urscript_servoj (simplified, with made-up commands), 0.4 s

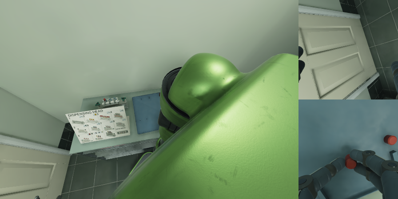R joints 75 -13 109 36 -101 76, 211 -499 61, -2 -12 -99, -85 -53 9, 8, tips 0 -12 146, 12 11 147, -12 15 147. L joints 36 -13 113 2 -96 -20, 427 421 110, 68 18 -71, -68 -18 -71, 126, tips 0 75 145, 12 -74 147, -12 -74 147. Torso joints 744. Base. Head -52 55. Camera 76 -58 919, 35 -45 -82, -79 -61 0
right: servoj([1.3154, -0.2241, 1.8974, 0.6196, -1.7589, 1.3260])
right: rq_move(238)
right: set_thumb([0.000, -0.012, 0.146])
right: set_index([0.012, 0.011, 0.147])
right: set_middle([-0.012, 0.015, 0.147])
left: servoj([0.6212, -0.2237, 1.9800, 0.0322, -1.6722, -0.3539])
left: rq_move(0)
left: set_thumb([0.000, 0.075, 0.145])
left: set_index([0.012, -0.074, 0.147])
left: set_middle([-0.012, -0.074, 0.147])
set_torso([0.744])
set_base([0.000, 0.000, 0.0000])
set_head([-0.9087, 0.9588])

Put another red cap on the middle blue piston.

right: servoj([1.1097, -0.2329, 2.0449, 0.6096, -1.7265, 1.4153])
right: rq_move(255)
right: set_thumb([0.000, -0.010, 0.145])
right: set_index([0.012, 0.011, 0.146])
right: set_middle([-0.012, 0.011, 0.145])
set_base([0.000, 0.000, -0.0001])
set_head([-0.9073, 0.9591])
